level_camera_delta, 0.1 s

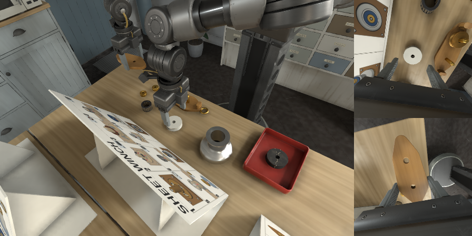R -212 452 672, 0 100 0, 59 0 81, 73. L -44 480 408, 1 100 0, 59 0 81, 76. Base. Camera 546, -6 78 63, 100 8 0

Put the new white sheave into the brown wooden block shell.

R500500500500500500490 L494534505500500501500 B500500500
